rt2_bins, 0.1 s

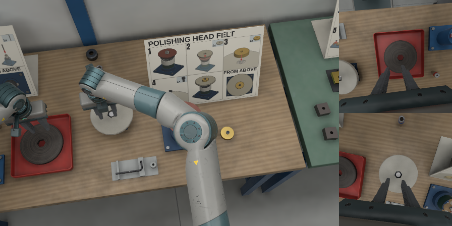R 691 24 109, 1 1 -100, 8 -100 0, 40. L 672 267 110, 0 0 -100, -8 100 0, 39. Base. Camera 185 -130 1313, 37 -5 -93, -14 -99 0

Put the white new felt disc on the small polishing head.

0 133 110 128 128 128 130 176 131 110 128 128 128 130 176 128 128 128
